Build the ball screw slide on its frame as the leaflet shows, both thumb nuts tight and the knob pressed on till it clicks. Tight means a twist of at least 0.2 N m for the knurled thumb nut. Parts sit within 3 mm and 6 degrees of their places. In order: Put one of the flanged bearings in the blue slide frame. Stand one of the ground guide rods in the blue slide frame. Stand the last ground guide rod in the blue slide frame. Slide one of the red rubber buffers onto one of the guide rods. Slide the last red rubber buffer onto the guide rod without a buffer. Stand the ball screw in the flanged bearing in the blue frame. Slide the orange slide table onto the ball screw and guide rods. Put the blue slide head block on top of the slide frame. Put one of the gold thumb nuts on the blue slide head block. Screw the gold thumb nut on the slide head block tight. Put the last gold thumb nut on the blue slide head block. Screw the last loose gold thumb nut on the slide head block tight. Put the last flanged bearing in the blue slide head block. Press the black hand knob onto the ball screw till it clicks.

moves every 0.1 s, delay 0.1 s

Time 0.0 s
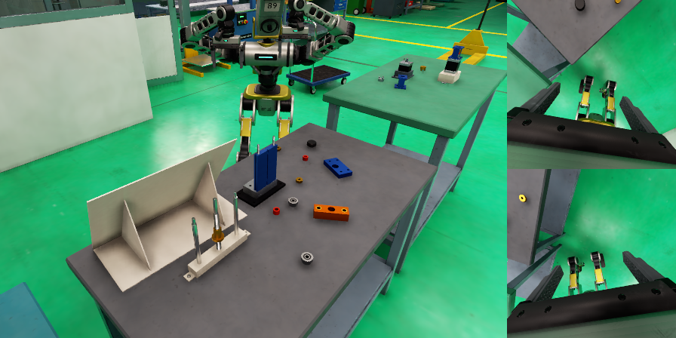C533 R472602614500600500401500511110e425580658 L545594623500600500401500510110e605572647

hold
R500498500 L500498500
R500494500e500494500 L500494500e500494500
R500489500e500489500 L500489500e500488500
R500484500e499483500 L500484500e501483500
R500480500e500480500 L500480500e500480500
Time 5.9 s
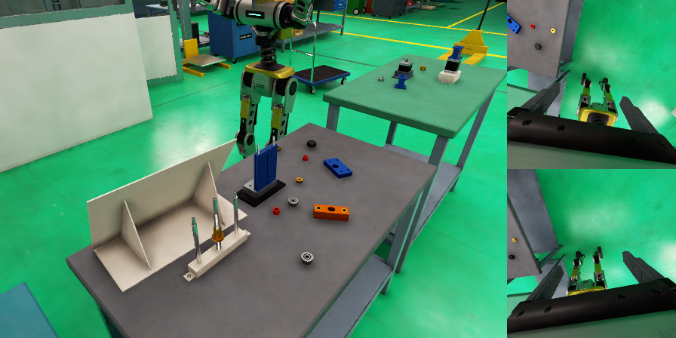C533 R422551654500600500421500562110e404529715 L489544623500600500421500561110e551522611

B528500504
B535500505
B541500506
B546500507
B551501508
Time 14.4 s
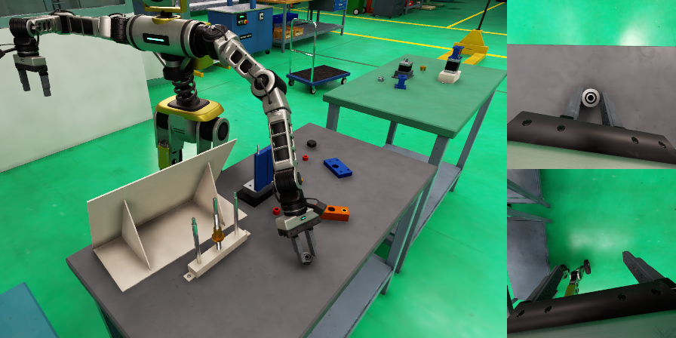C533 R302603538494599488412501547110e302557617 L537670401527586458416499446032e511579482

L499488501500500500490
L497476502
L489464505
L481457507
L477454509
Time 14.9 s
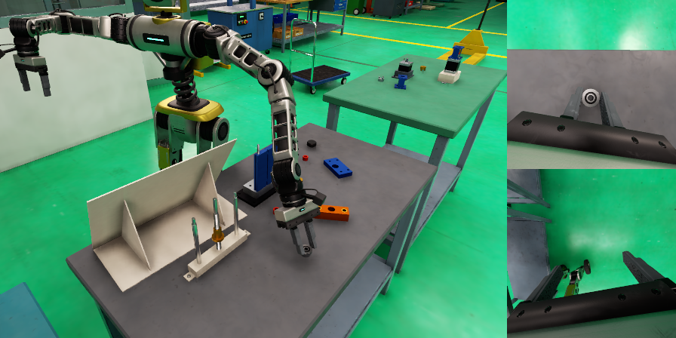C533 R302603538494599488412500547110e302557617 L534658403527586457416499446032e520567486

L475454511
L472456512
L470457512
L469457513
L469457514
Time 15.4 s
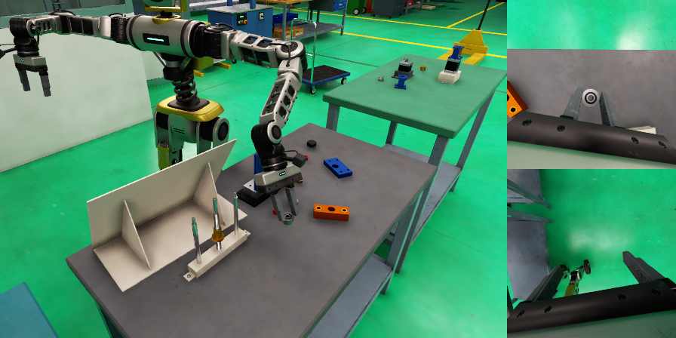C533 R302603538494599488412500547110e302557617 L520634409527586457416499446032e530561496

L469458515
L468459517
L467461518
L467463518501501500500
L466465520501502500500
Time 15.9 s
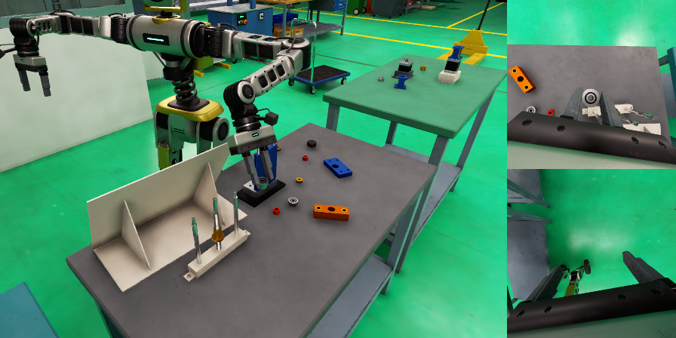C533 R302603538494599488412500547110e302557617 L503613418527586457416499446032e532559499

L464467522501504500500
L461471525501506500500
L459476527501508500500
L458482529501510500500
L456490531501511500500e492491491
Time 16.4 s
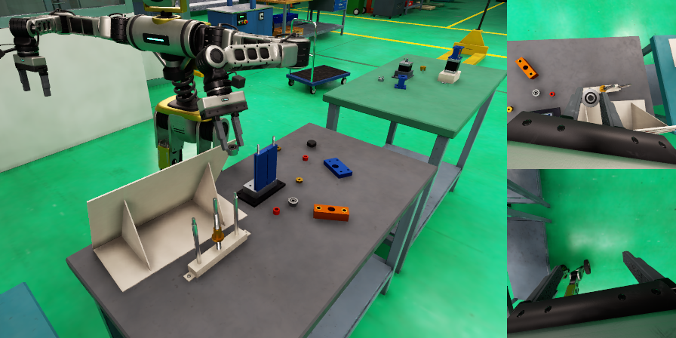C533 R302603538494599488412500547110e302557617 L483597431522586455411499455032e530557496

L456501533501511500500e490492489
L457509533500512500500e488493488
L459518533501512500500
L460522531501513500500
L462527529501513500500
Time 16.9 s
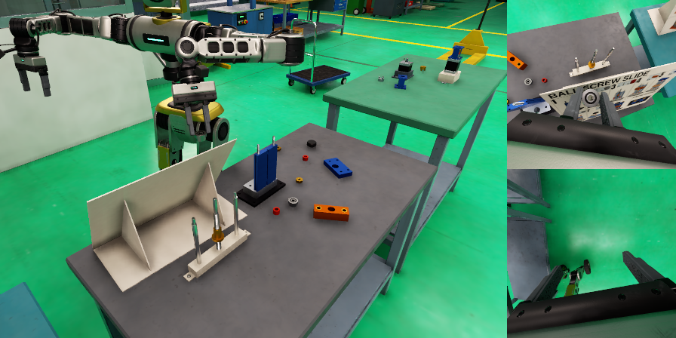C533 R302603538494599488412500547110e302557617 L461601448513586451403500474032e523554489

L463529527500513500500
L464531525500513501500
L465532524500513501500
L467534524501512500500e467506478
L467535524501512500500e463508478
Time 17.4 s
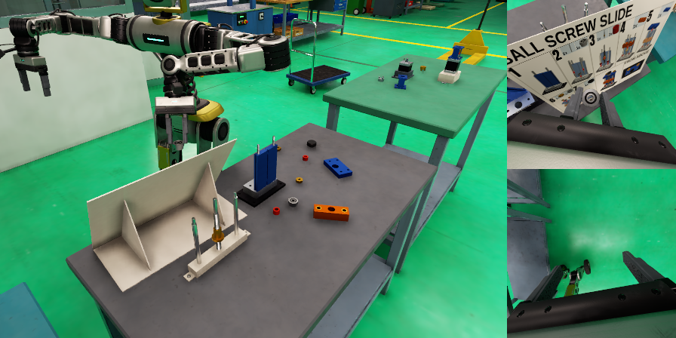C533 R302603538494599488412500547110e302557617 L441617462501586449400500498032e509556477

L468536523500511500500e462513479
L469537522500510501500
L470537522500510501500
L471535522500509500500
L476528518500506500500
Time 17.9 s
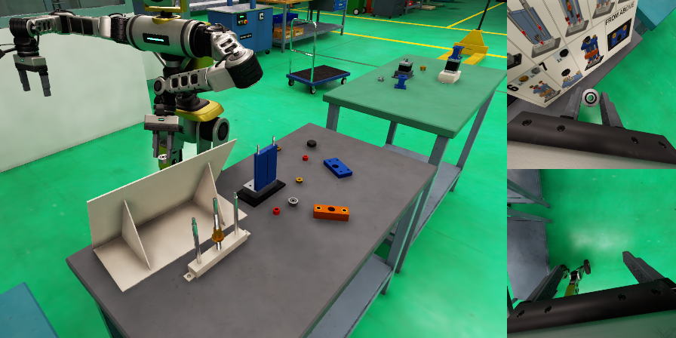C533 R302604538494599488412500547110e302557617 L425637474491586450401500517032e487566469

L483520512500504500500
L491511506
hold
hold
L500499500
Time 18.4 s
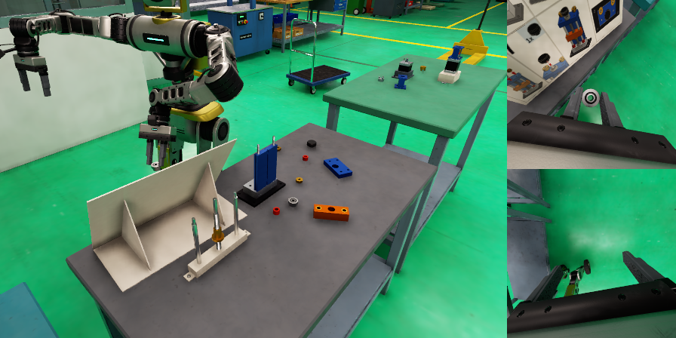C533 R302603538494599488412500547110e302557617 L418644478489586451402500522032e480570468

hold
B500500504
B500500511
B500500519
B500500527
L501500500 B500500534
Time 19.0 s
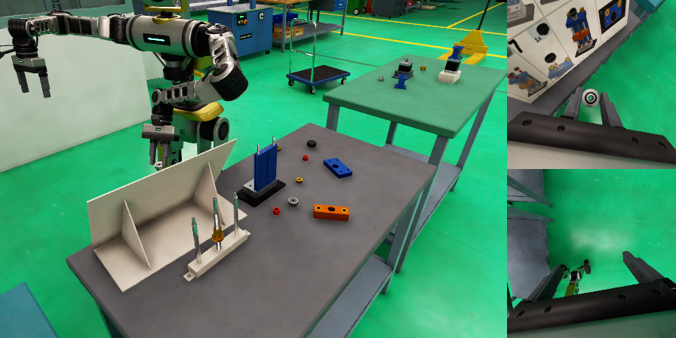C533 R304603532495599487409501543110e300557611 L423644478492586450401500517032e486570471

R501500499 B500500542
B500500549
B500500555
B500500560
R500500500 L501499500 B500500566
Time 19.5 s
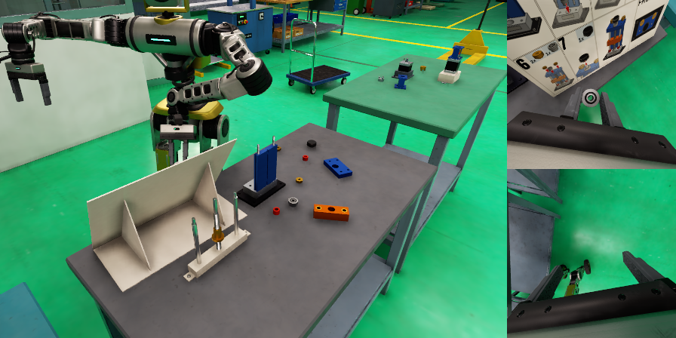C533 R315604510497599487403501525110e296557586 L442644479501586450400500498032e505570484

B500500571
B500500575
B500500578
R500500500 B500500581
B500500583
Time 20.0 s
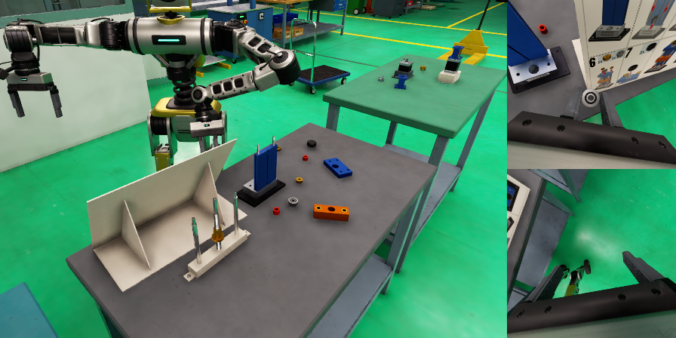C533 R339604481501599486400501497110e299557549 L470644487515586452404500470032e529570510

B500500584
B500500585
R500500500 B500500584
B500500583
B500500581
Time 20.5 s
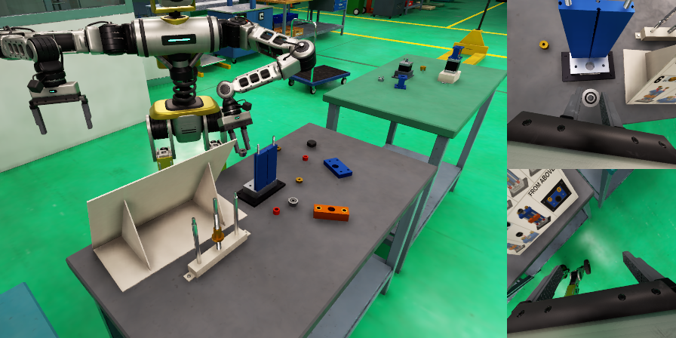C533 R374604458505599487406500466110e315557510 L496644505529586459418500442032e545570544

B500500579
B500500576
B500500572
B500500567
B500500561
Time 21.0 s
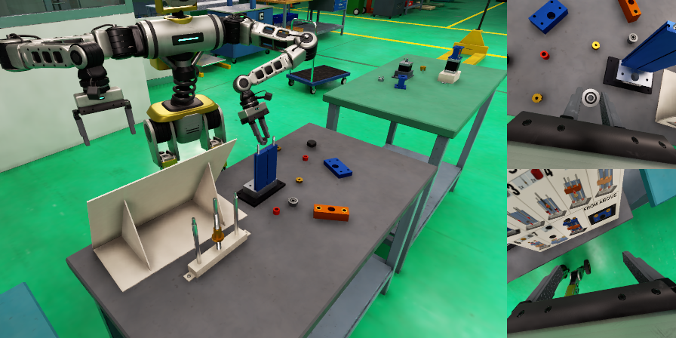C533 R409604448508599489419500441110e338557482 L513644527539586468437500422032e550570578

B500500555
B500500549
B500500543
R499500500 L499500499 B500500536
B500500528
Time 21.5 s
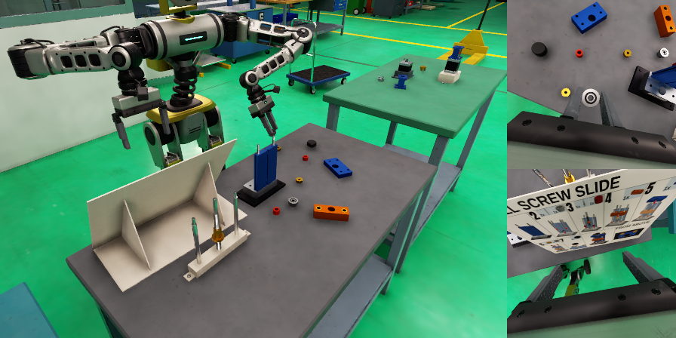C533 R432604447510599491430500428110e356557468 L521644543544586476452500412032e548570599

B500500520
B500500512
R499500500
hold
hold
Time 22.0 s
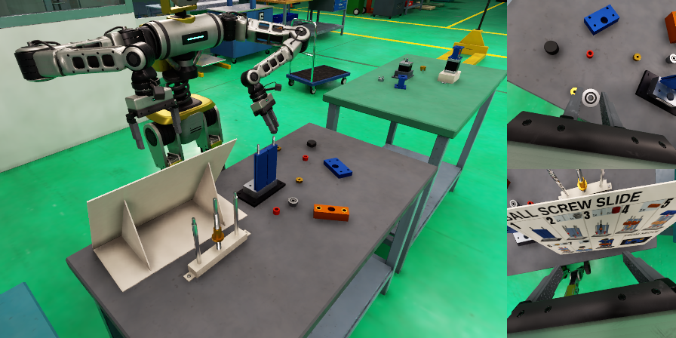C533 R437604447511599491433500425110e360557465 L522644546545586478456500410032e547570604

hold
L500500498
L497501488500501500500
L493502476500502500500
L489504462500504500500
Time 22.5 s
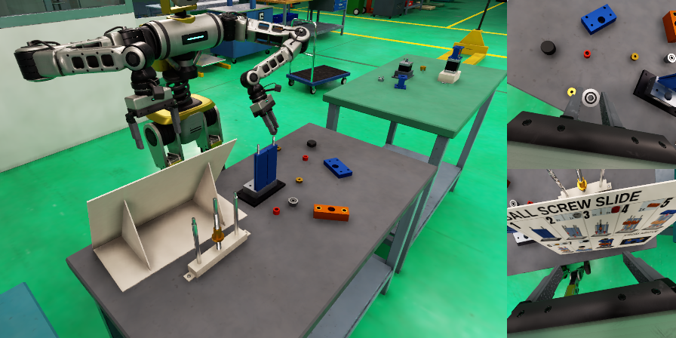C533 R437604447511599491433500425110e360557465 L521645541545586477454500411032e546571599

L486506453500506500500
L485507449500507501500
L486507449500508501500
L487506450499508500500
L487506449499508500500
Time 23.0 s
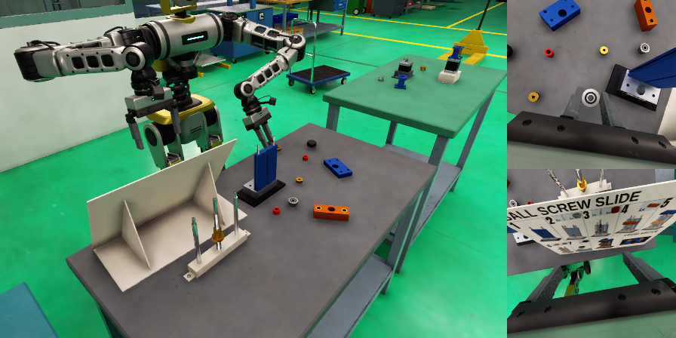C533 R437604447510599491433500425110e360557465 L514648515541587472444500417032e538575578

L486507449499508501500
L486508450500507501500
L487511453500506500500
L488514458499506500500
L492518472499504500500
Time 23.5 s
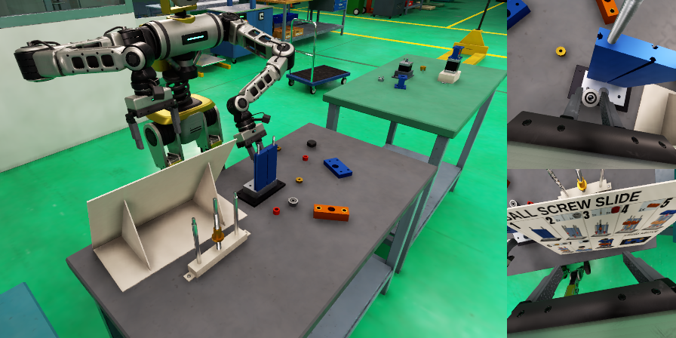C533 R437604447511599491433500425110e360557465 L506654489537587467434500425032e525579561

L496518486
L499512495500501500500
L500504499
hold
hold
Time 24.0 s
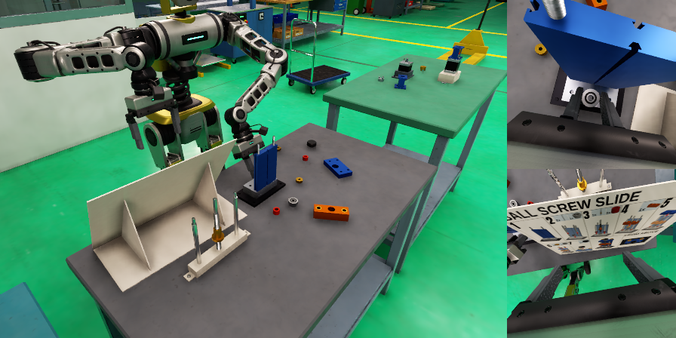C533 R437604447511599491433500425110e360557465 L505659485536587466433499426032e522582559

L501501498499500499500
L502501496
L501501497
hold
hold
